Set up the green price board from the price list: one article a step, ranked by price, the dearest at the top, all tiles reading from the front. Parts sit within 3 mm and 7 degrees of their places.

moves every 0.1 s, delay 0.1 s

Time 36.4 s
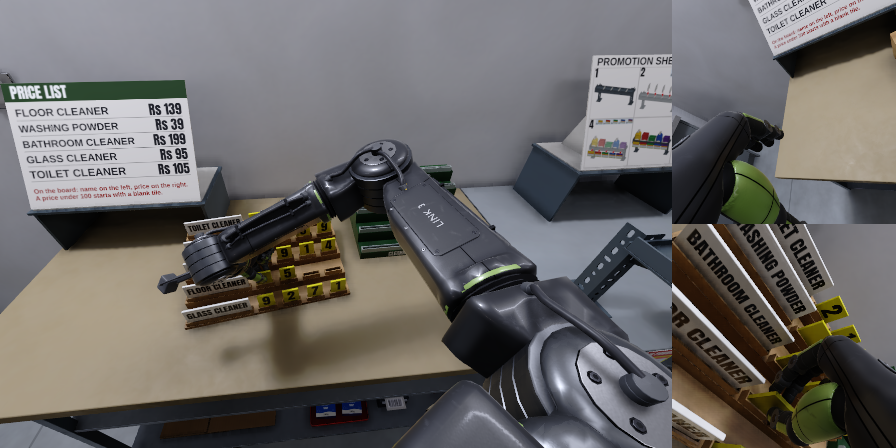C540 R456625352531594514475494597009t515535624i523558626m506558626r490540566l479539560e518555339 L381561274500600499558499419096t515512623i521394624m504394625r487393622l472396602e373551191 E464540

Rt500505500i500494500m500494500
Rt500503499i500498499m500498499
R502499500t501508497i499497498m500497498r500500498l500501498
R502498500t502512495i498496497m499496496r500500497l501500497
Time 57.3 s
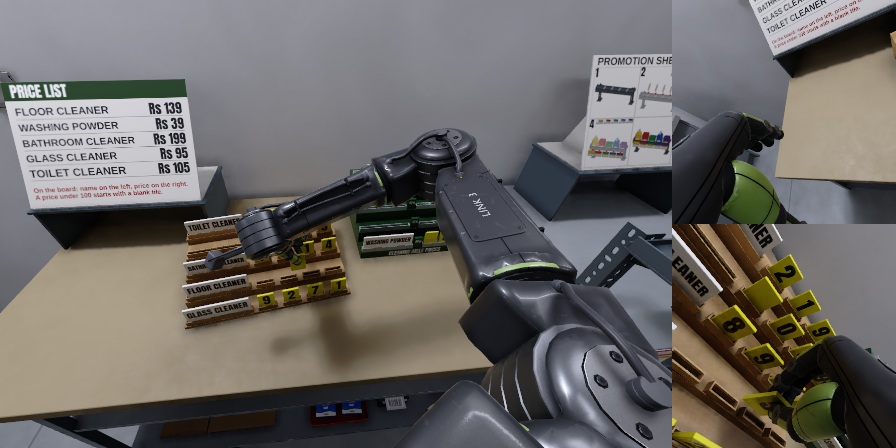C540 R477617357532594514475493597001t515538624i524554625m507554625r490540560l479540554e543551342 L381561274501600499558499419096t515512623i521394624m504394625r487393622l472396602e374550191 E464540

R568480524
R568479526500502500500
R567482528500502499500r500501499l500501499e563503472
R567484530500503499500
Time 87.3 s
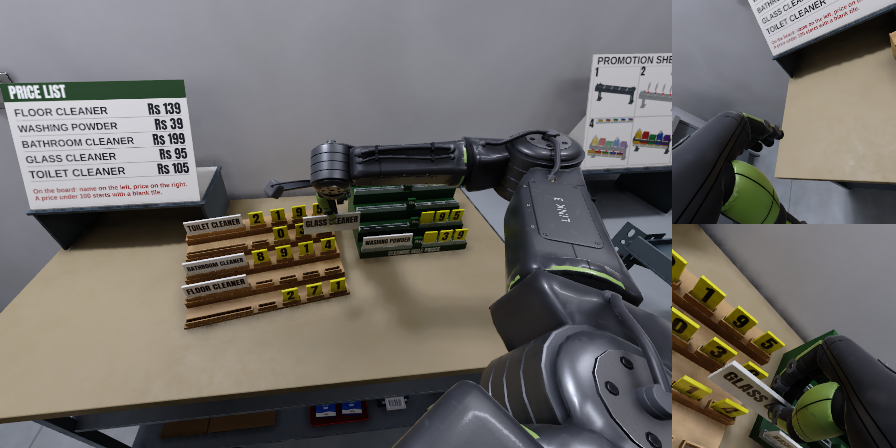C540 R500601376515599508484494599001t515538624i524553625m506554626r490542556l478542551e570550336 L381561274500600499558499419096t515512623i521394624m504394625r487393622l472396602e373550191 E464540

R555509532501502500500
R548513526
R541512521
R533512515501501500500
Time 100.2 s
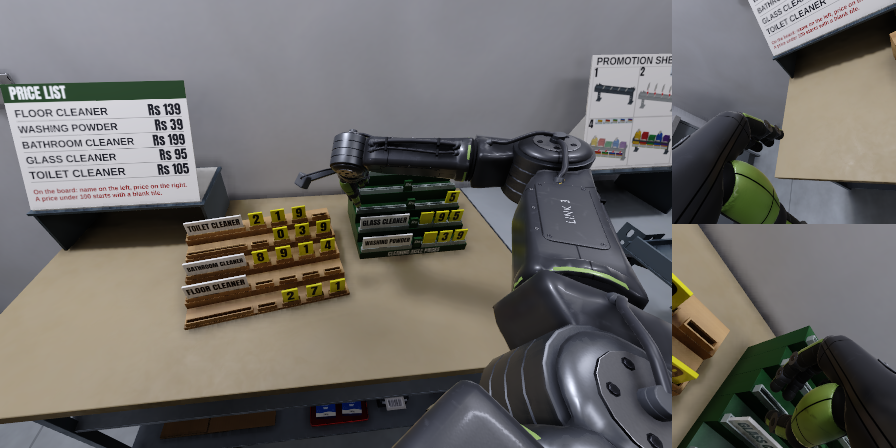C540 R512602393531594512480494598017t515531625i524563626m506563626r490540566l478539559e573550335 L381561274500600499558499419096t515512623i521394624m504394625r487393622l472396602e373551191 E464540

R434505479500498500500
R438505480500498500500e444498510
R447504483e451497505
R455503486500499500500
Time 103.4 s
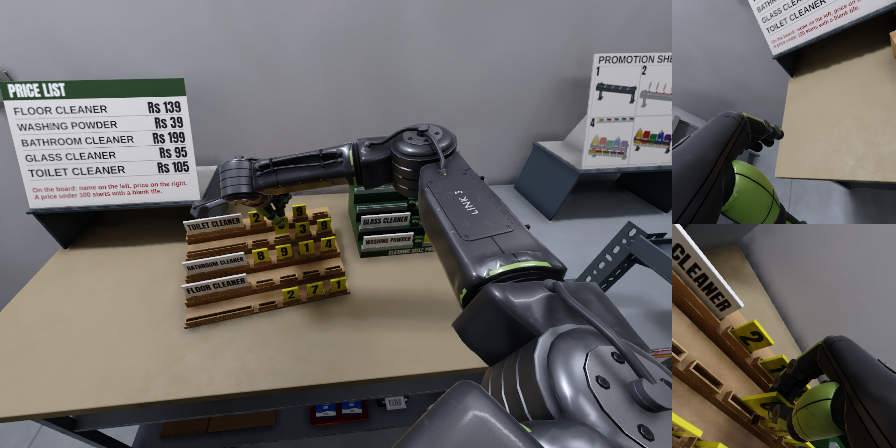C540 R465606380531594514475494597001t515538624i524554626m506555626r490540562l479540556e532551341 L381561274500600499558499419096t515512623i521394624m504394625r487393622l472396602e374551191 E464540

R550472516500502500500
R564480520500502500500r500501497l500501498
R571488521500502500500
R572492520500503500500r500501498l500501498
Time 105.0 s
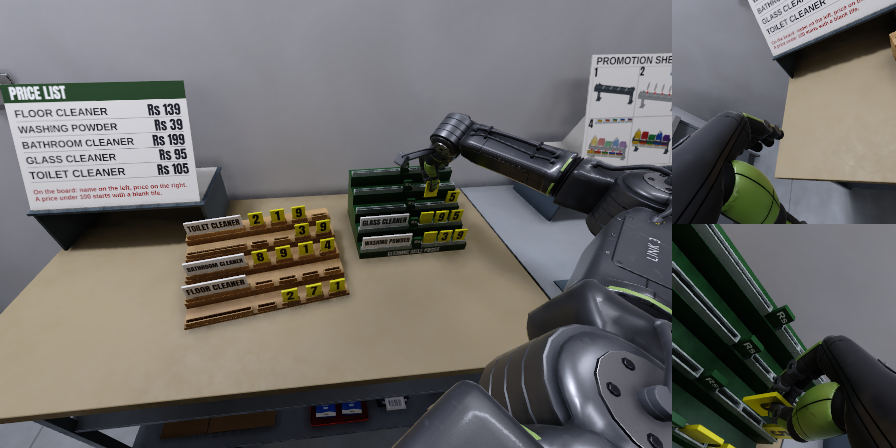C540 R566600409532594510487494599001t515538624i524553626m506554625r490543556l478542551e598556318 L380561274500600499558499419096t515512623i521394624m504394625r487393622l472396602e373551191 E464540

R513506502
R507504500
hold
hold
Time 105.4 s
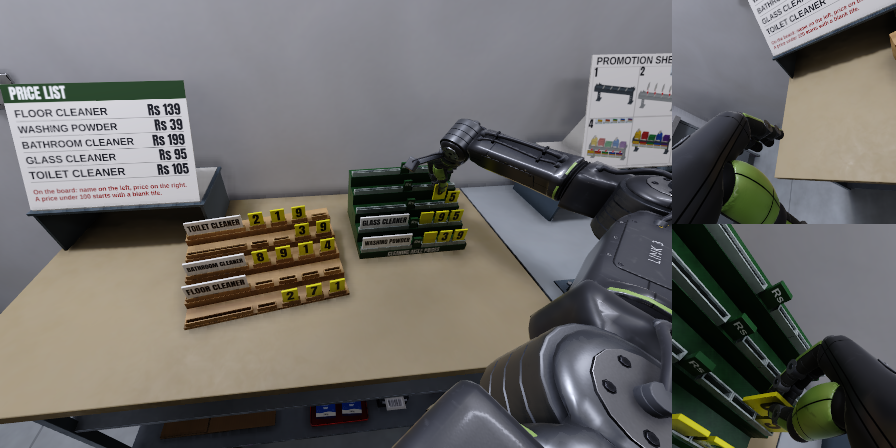C540 R572603410533594510487494599001t515538624i524553626m506554625r490543556l478542551e599557316 L380561274500600499558499419096t515512623i521394624m504394625r487393622l472396602e373551191 E464540

hold
R499499499501500501500
R499501499501501503500
R499503498500501503500
R500504498
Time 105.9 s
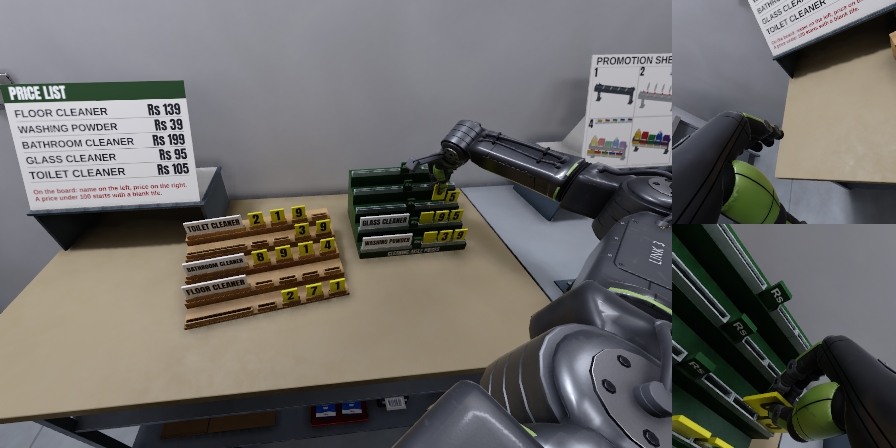C540 R571604410531594510488493599001t515538624i524553626m506554625r490543556l478542551e600557316 L380561274500600499558499419096t515512623i521394624m504394625r487393622l472396602e373550191 E464540

R500504499500500501500
R500504499
R499504498
R499504498
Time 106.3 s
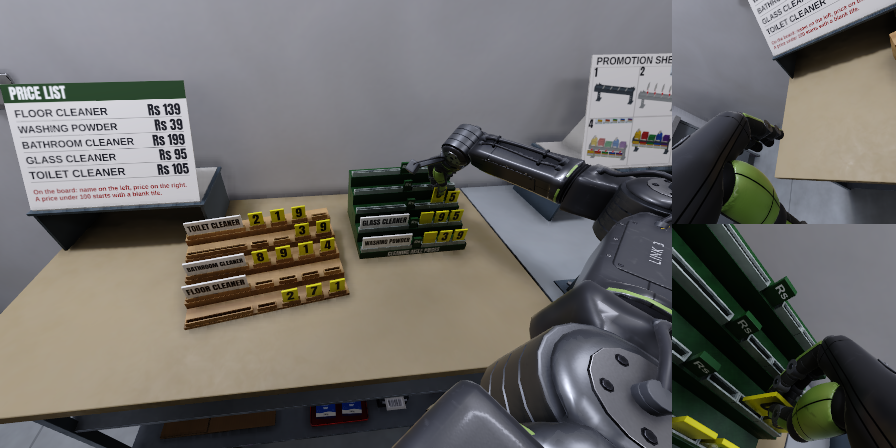C540 R571606410530595510488493599001t515538624i524554626m506554625r490543556l478542551e600557316 L380561274500600499558499419096t515512623i521394624m504394625r487393622l472396602e373550191 E464540

R500504499
R500504499
R500504499
hold
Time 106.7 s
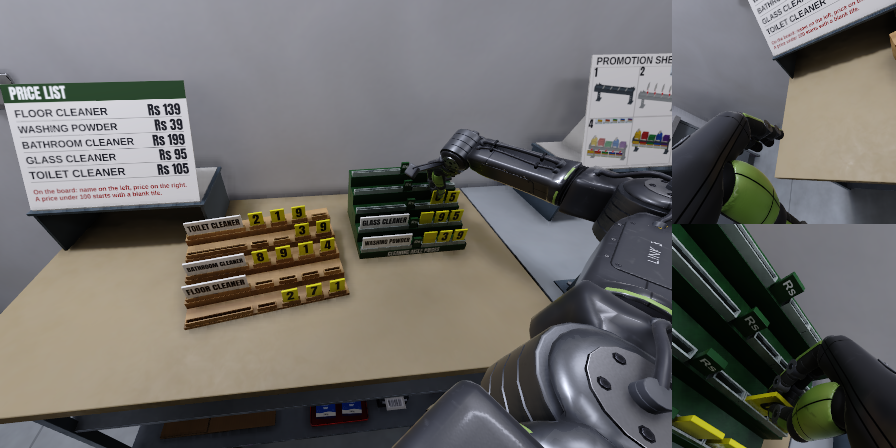C540 R571609410530595510488493599001t515538624i524554626m506554625r490543556l478542551e600557316 L380561274500600499558499419096t515512623i521394624m504394625r487393622l472396602e373550191 E464540

R500500499m500496499
hold
hold
Rt501509497i499495498m500496498
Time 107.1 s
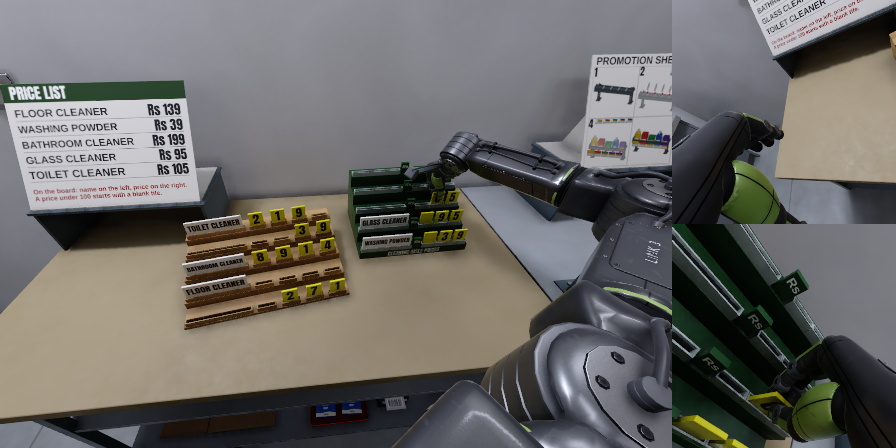C540 R571610410530595510488493599001t515538624i524554626m506555626r490543556l478542551e600558316 L380561274500600499558499419096t515512623i521394624m504394625r487393622l472396602e373550191 E464540

Rt500504499i500498499m500498499
R500498498t500499500i500501500m500501500
R500495498t500497500i500503500m500503500
R500487498t500495500i500505500m500505500
R496480497t500494500i500507500m500506500r500500503l500499503
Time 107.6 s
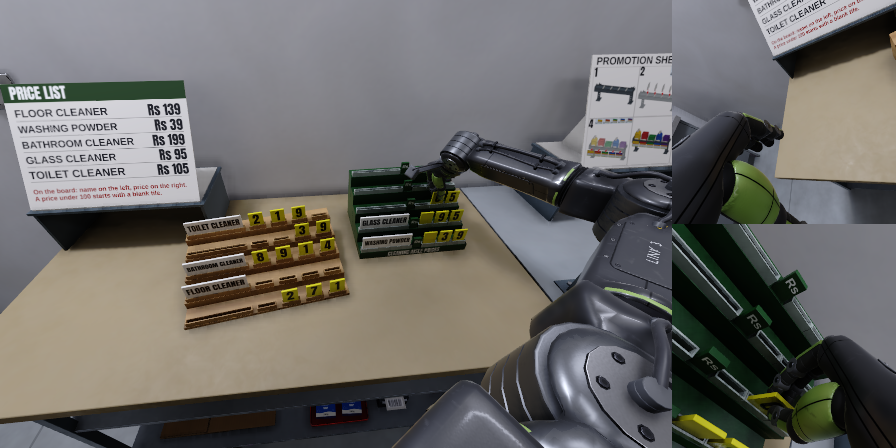C540 R571609410530595510488493599005t515536624i524556626m506556626r490543556l478542551e600557316 L380561274500600499558499419096t515512623i521394624m504394625r487393622l472396602e373550191 E464540

R480481491t500497500i500505500m500504500r500499503
R462488484t500497500i500504500m500504500r500498507l501498506
R446493479r500499504l500499503
R437497476l500500503e483492517 Le501500500
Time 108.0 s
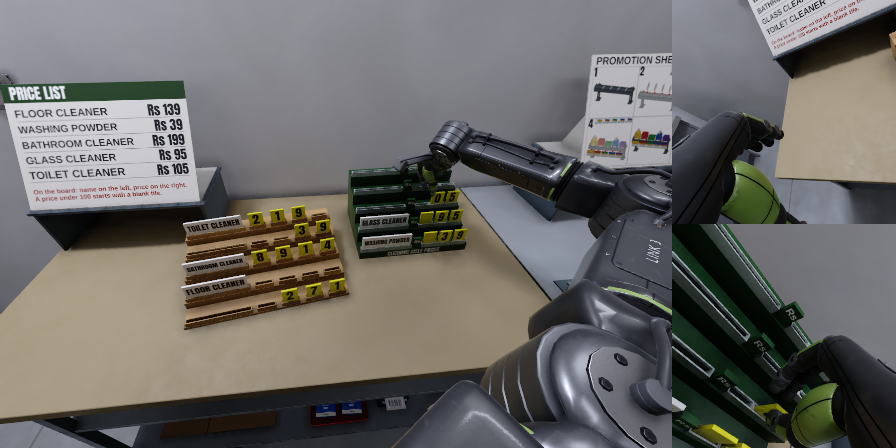C540 R561603406529595510488493599015t515531624i524562626m506562626r490541561l478540555e599557317 L380561274500600499558499419096t515512623i521394624m504394625r487393622l472396602e372550191 E464540

R433499475500498500500r500500502l500500502e477489521
R434500474500497499500
R434505472499496499500r500500502
R435508471499494499500r500500502l501500501
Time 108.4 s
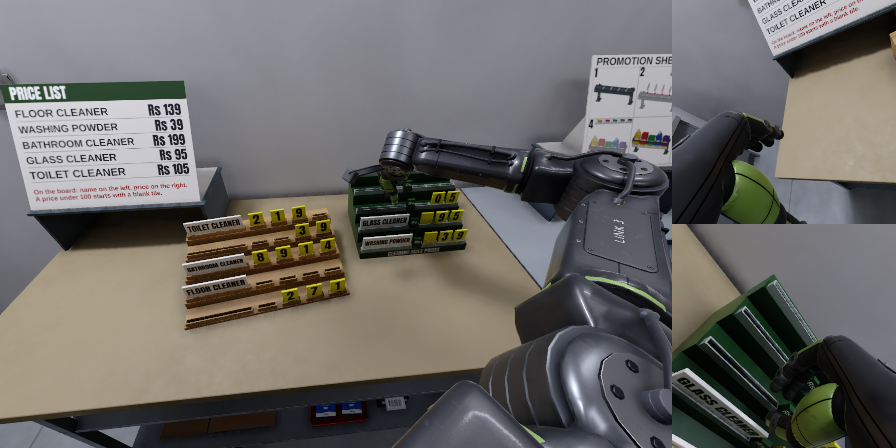C540 R533603395530595511485493599017t515531624i524563626m506563626r490541564l478540558e590554325 L380561274500600499558499419096t515512623i521394624m504394625r487393622l472396602e373550191 E464540

R436509469499494499500e461494523
R437509469500495499500e454495523
R442509471500497499500r500499501l500499501e454497520
R447509473500498499500e453499517
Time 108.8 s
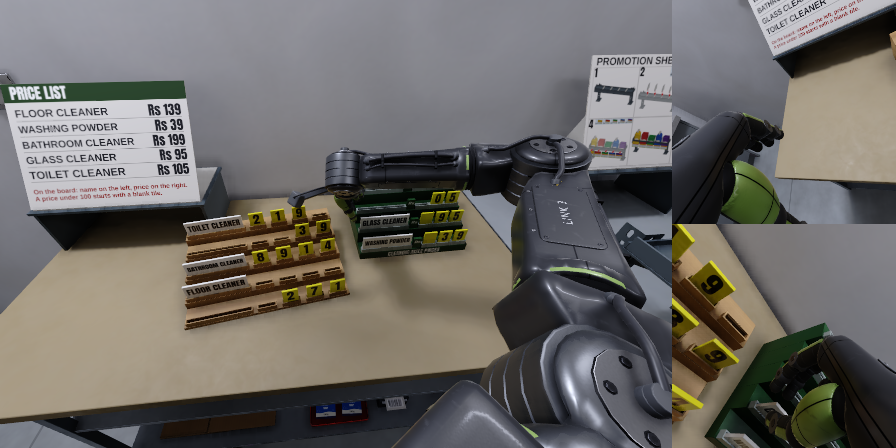C540 R505607383531594513478494597017t515530624i524563626m506563626r490541565l479540559e573551335 L381561274500600499558499419096t515512623i521394624m504394625r487393622l472396602e373550191 E464540

R455507477500498500500e459500512
R461506480e462502509
R470505484e469503506
R477503487e475499503
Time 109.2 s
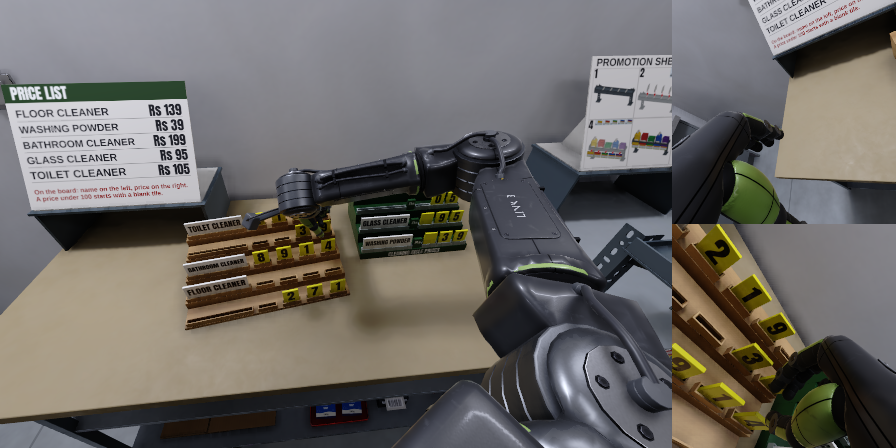C540 R489611375531594514476494597017t515530624i524563626m506563626r490540566l478539560e556552341 L381562274500600499558499419096t515512623i521394624m504394625r487393622l472396602e373551191 E464540

R484505490499499500500e482503502
R490502494e487502501
R496500498
R500501499
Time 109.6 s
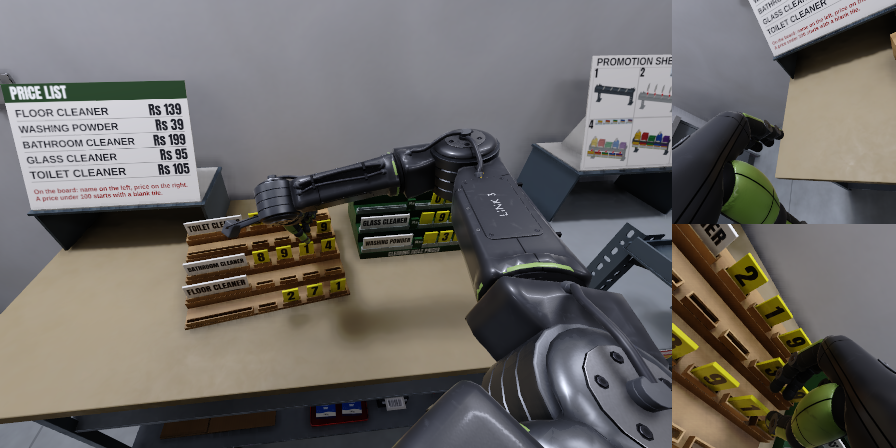C540 R480612371531594513475495597017t515530624i524563626m506563626r490540566l478539560e547551342 L381561274500600500558499419096t515512623i521394624m504394625r487393622l472396602e373550191 E464540

hold
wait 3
R502500500
hold
hold
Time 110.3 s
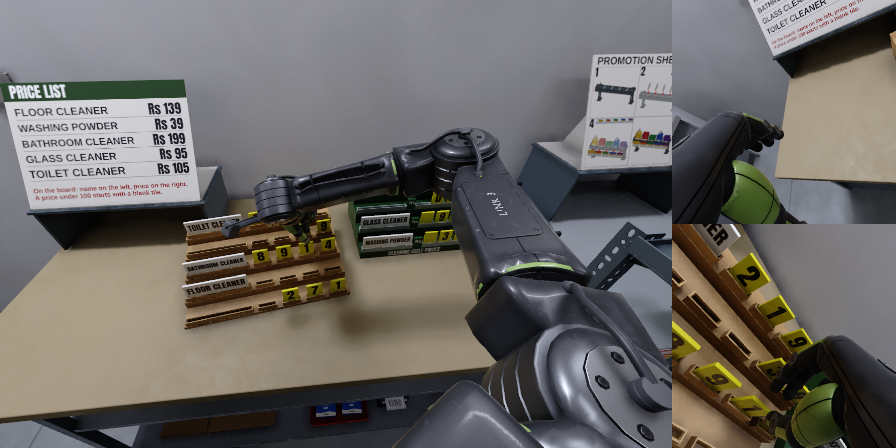C540 R480612371531594513475495597017t515530624i524563626m506563626r490540566l478539560e547551342 L381561274500600499558499419096t515512623i521394624m504394625r487393622l472396602e373550191 E464540

hold
R501505499501500500500
R501511499
R501514499
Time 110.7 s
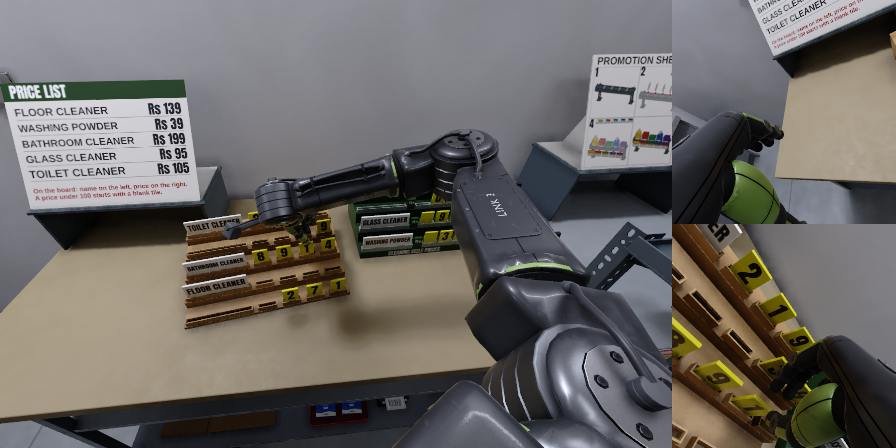C540 R480614371531594514475494597017t515530624i524563626m506563626r490540566l478539560e547552342 L381561274500600499558499419096t515512623i521394624m504394625r487393622l472396602e373550191 E464540

R501514499
R501511499
R501507499t500506500i500494500m500494500
hold
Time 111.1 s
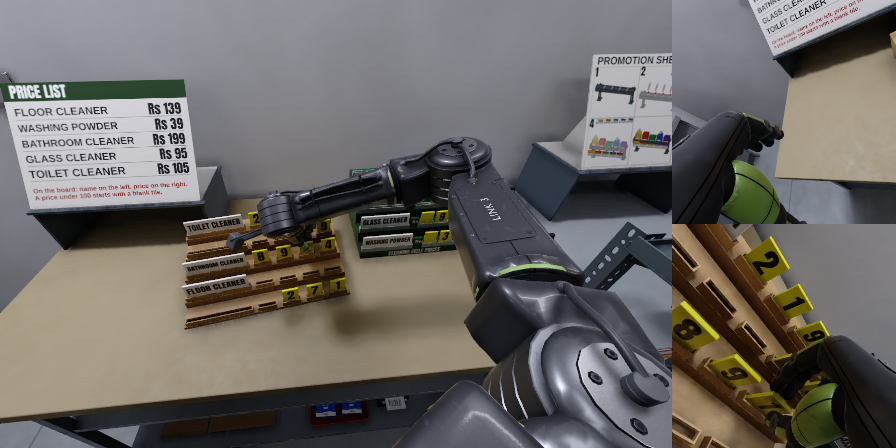C540 R480620371531594514475494597017t515531624i524562626m506563626r490540566l478539560e546555342 L381561274500600499558499419096t515512623i521394624m504394625r487393622l472396602e373550191 E464540

Ri500493500m500494500
R500499500t500505500i499493500m500494500
Rt500505500i499493500m500494500
Rt500505500m500494499
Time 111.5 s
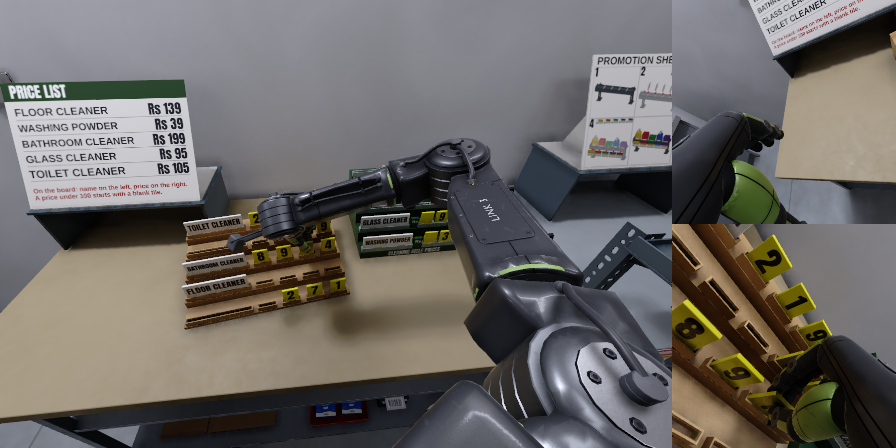C540 R480620371531594514475494597003t515537625i524555627m506555626r490540566l478539560e546556342 L381561274500600499558499419096t515512623i521394624m504394625r487393622l472396602e373550191 E464540

Rt501504498i499496498m500498498
Rt502510496i499496498m500498497r500501498l501501498
R502498499t502513495i499496498m500497498r500500497
R501489499m500498499l501501497
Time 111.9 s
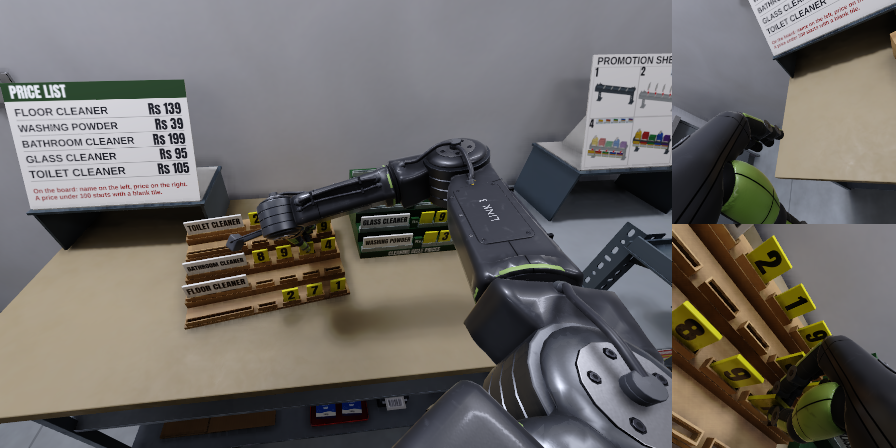C540 R480620371531594514475494597001t514536625i523551626m506553625r490540565l479539559e546556342 L381561274500600499558499419096t515512623i521394624m504394625r487393622l472396602e373550191 E464540

R502477500t501512496i499497498r500500497
R508465503t501511496i499497498r500500497l501500498
R518459508t502511496l500500498e519482497
R535464517501502500500i500499499m499496498r500500497l500500498e535485494
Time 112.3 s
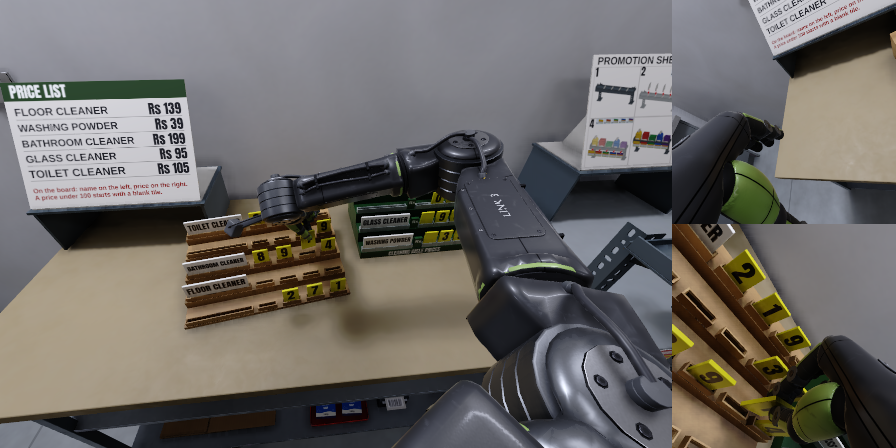C540 R483610372531594514475494597001t513537624i523550626m507554625r490540561l479540556e549552342 L381561274500600499558499419096t515512623i521394624m504394625r487393622l472396602e373550191 E464540

R551472524e547490489
R561483527501502500500t504511497i500499499r500501497l500501498e554498484
R564487529502503501500e553504481
R564492528502503501500e548507479
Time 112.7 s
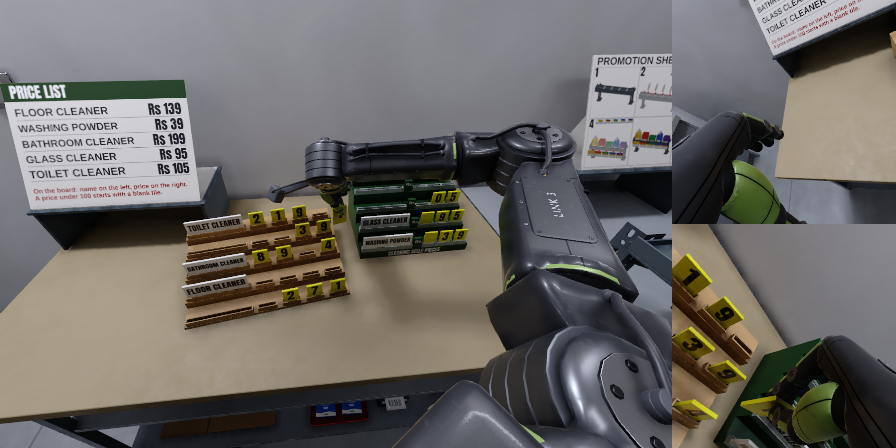C540 R504599382531594515478492597001t514536624i523550626m506554625r490541558l478541553e567548337 L381561274500600499558499419096t515512623i521394624m504394625r487393622l472396602e373550191 E464540

R565494529502503500500i500499499r500501498l500501498
R565496528502503500500
R564496528502503500500
R560496526502503500500t503512496m500497499r500502499
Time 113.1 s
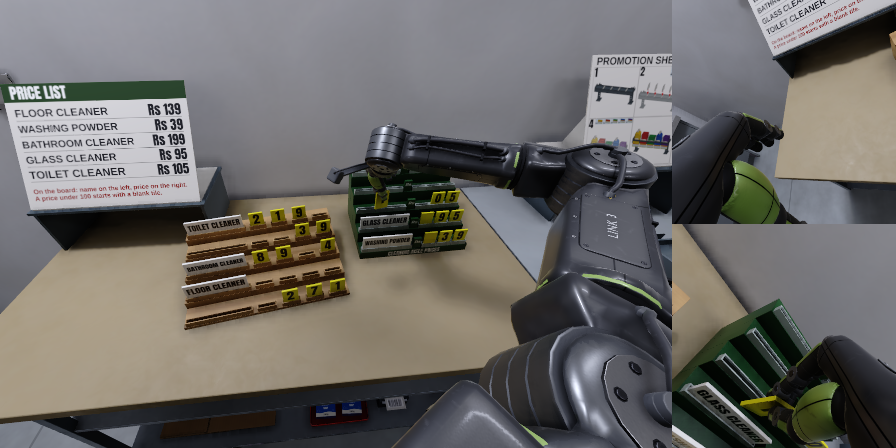C540 R531598394531594516482489598001t514536624i524550626m506554625r490542556l478542551e587552327 L381561274500600499558499419096t515512623i521394624m504394625r487393622l472396602e373550191 E464540

R556497523502503500500
R548499520502503500500
R540502517
R528507513501501499500
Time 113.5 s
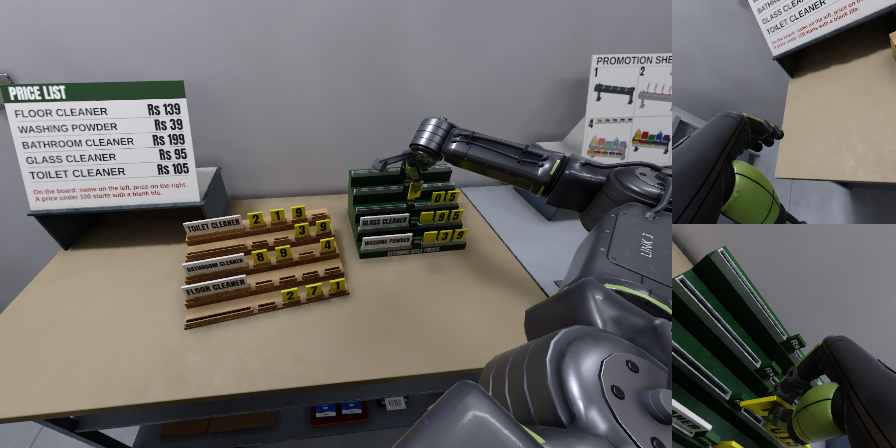C540 R554597405531594516486487598001t514537624i524550626m506554625r490543556l478542551e596555319 L380561274500600499558499419096t515512623i521394624m504394625r487393622l472396602e373550191 E464540

R519511509501501499500
R511512504501501500500
R504509500
R500504498
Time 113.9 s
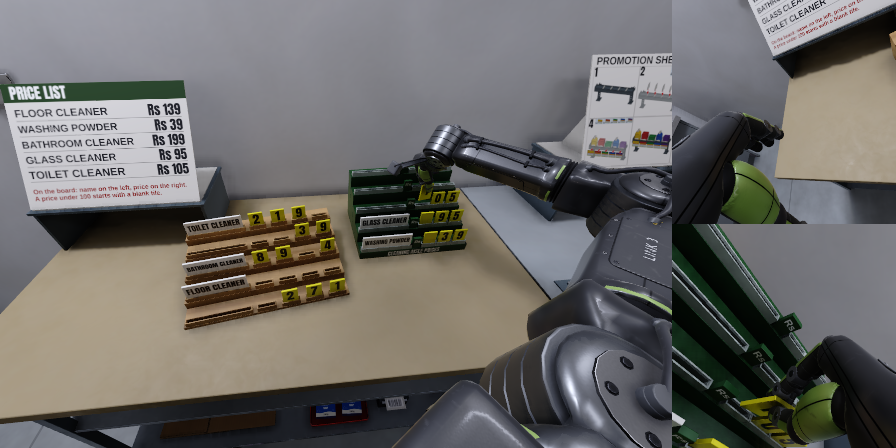C540 R561602408532593517487487598001t514537624i524550626m506554625r490543556l478542551e598557317 L380561274500600499558499419096t515512623i521394624m504394625r487393622l472396602e373550191 E464540

R499501498
hold
hold
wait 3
R499497498
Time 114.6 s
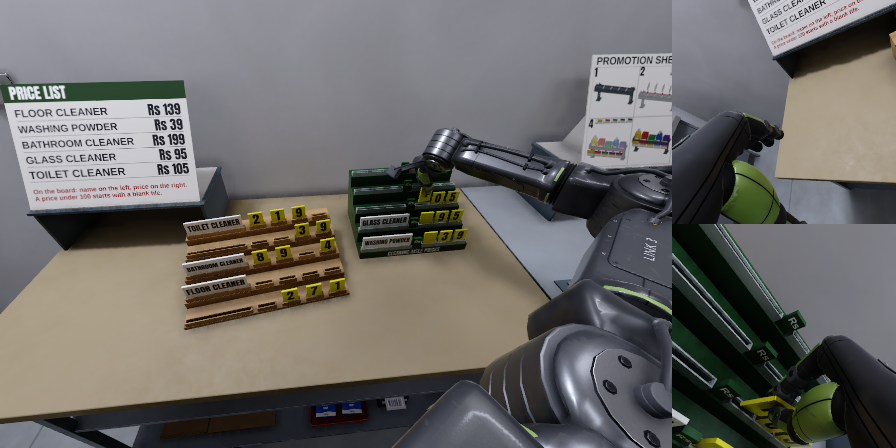C540 R561603408532593517488487598001t514537624i524550626m506554625r490543556l478542551e598557317 L380561274500600499558499419096t515512623i521394624m504394625r487393622l472396602e373550191 E464540

hold
hold
hold
R499498500499504500500t504512496
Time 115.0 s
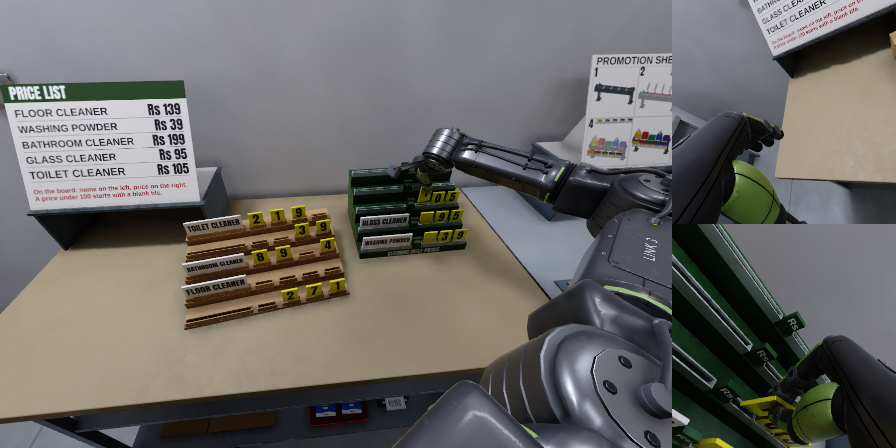C540 R561603408532593517488487598001t514537624i524550626m506554625r490543556l478542551e598557317 L380561274500600499558499419096t515512623i521394624m504394625r487393622l472396602e373550191 E464540

R499498502498508501500
R499499503498510501500
R499499502498510501500
R500498500499507500500
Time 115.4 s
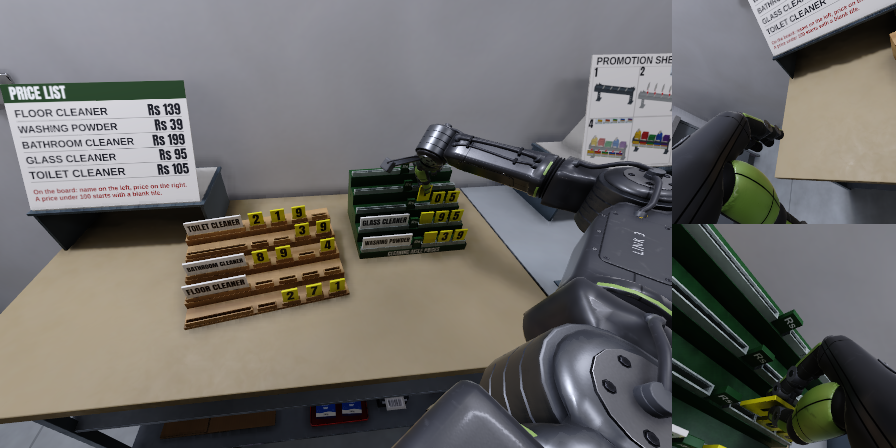C540 R561603409532594511499489599001t514537624i524550626m506554625r490543556l478542551e596556320 L380561274500600499558499419096t515512623i521394624m504394625r487393622l472396602e373550191 E464540

R500498499
R500498499500500500500
hold
R500498499
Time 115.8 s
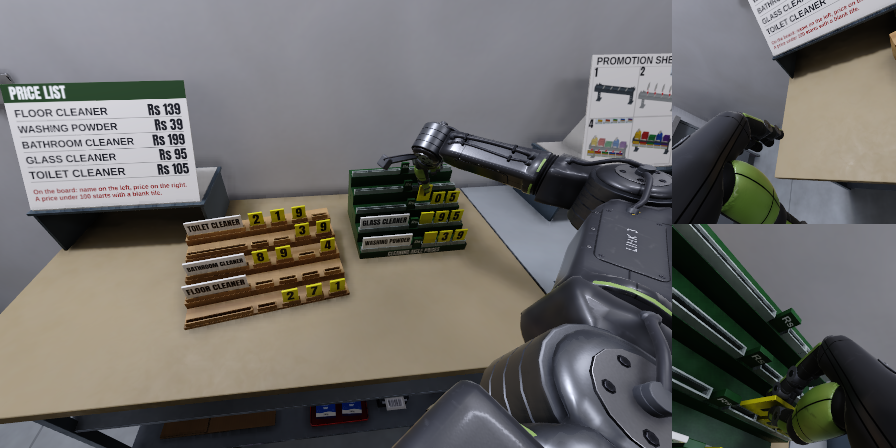C540 R561603409532594508503490599001t514537624i524550626m506554625r490543556l478542551e594556322 L381561274500600499558499419096t515512623i521394624m504394625r487393622l472396602e373550191 E464540

hold
Re499496499
R500500498
R500502498501500499500
R501505498
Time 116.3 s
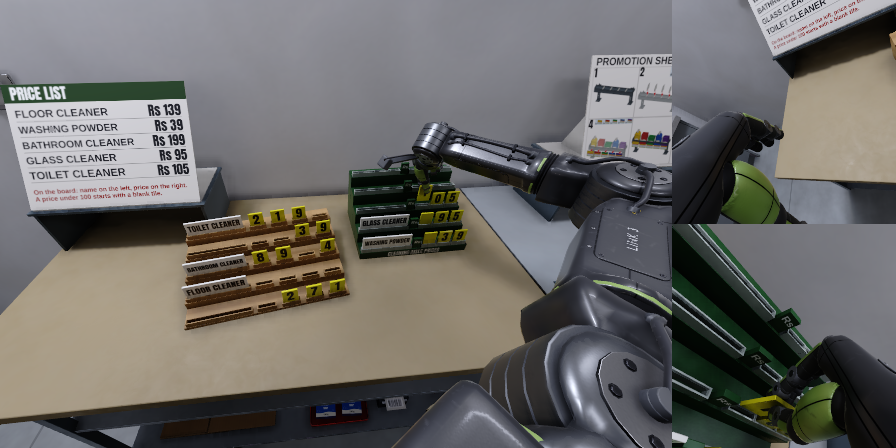C540 R561603409532594509503490599001t514537624i524550626m506554625r490543556l478542551e594555322 L381562274500600499558499419096t515512623i521394624m504394625r487393622l472396602e373550191 E464540

R500505499
R500504499
R500504499
R500504498
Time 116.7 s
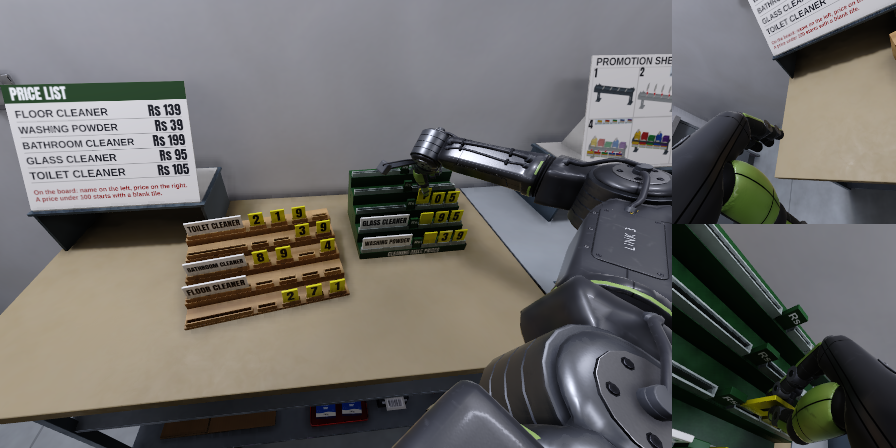C540 R561606409533594509503490599001t514537624i524550626m506554625r490543556l478542551e594555322 L380562274500600499558499419096t515512623i521394624m504394625r487393622l472396602e373551191 E464540

R500504498
R500504499
R500504499
R499504499
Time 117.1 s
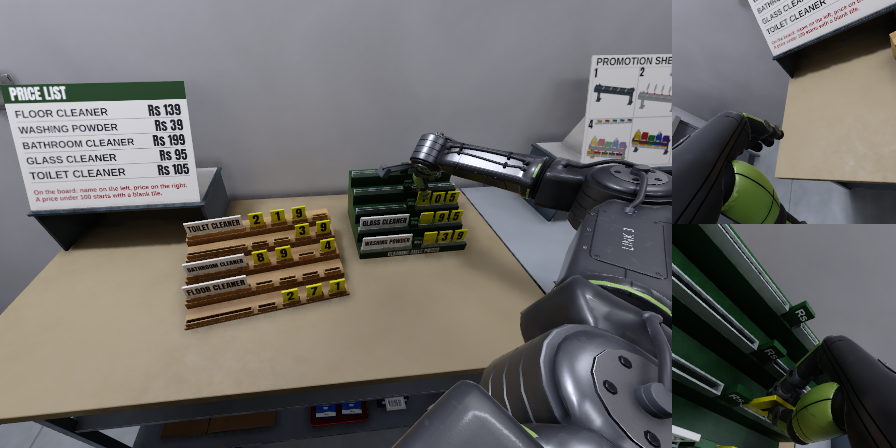C540 R561609409533594509503489599001t514537624i524550626m506554625r490543556l478542551e594556322 L381562274500600499558499419096t515512623i521394624m504394625r487393622l472396602e373551191 E464540

R499502499
R500500499
hold
hold
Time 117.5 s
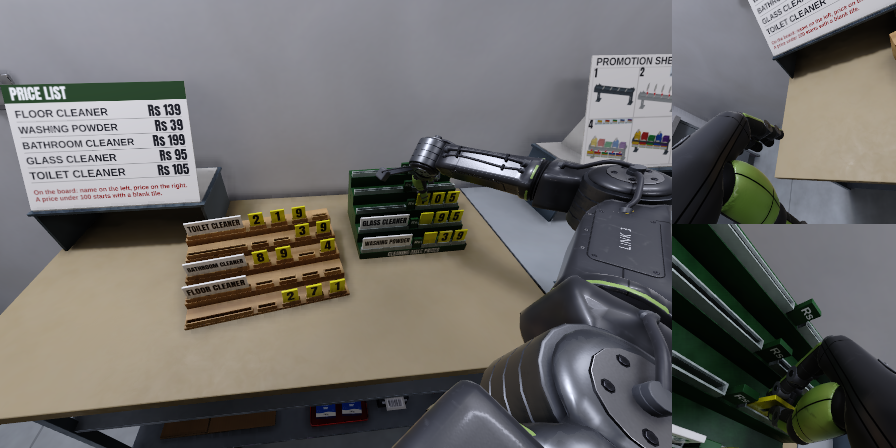C540 R561610409533594509503489599001t514537624i524550626m506554625r490543556l478542551e593556322 L381562274500600499558499419096t515512623i521394624m504394625r487393622l472396602e373551191 E464540

Rt505512496i500499499
hold
hold
R501499498
hold
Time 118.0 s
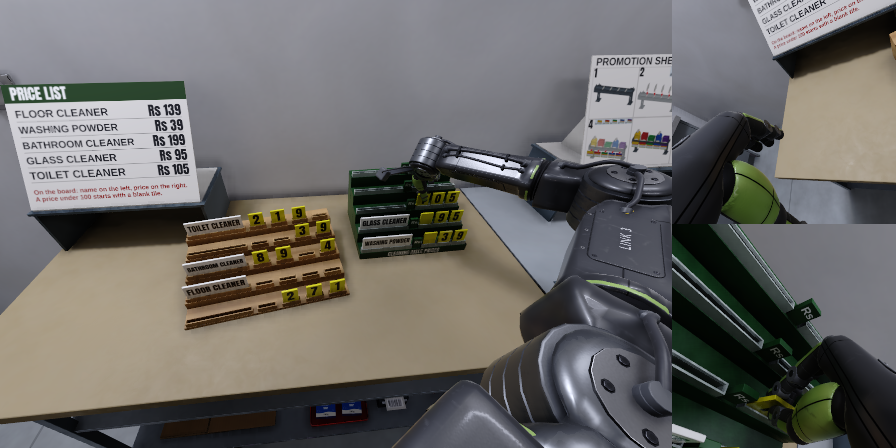C540 R561610409533594509503489599001t514537624i524550626m506554625r490543556l478542551e593556322 L381562274500600499558499419096t515512623i521394624m504394625r487393622l472396602e373551191 E464540

R500499499
hold
Rt503510497i500502500m500497499
R500499498t501504499i499500500m500499500
